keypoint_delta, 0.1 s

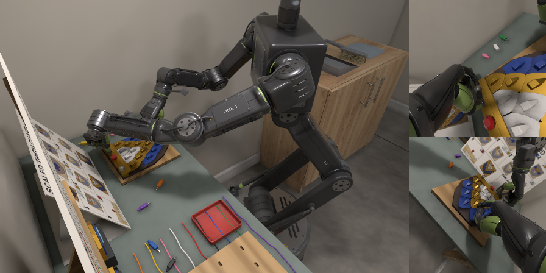R -207 717 933, -2 100 -3, -58 -3 -82, 0, tips 33 78 94, 29 111 121, 5 40 64, -10 37 59, -22 38 55. L -387 722 829, -1 100 0, 60 1 -80, 5, tips 18 -31 106, 21 -59 107, 6 -44 71, -10 -40 64, -21 -39 57. Base. Camera 753, -1 63 78, 100 2 0

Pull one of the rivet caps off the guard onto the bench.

R499508498503499507503500508t500500500i499497501m500500500r500500500l500500500 L500493500498501505504501496t500485493i501516490m500500498r500500498l500499498 B500500500
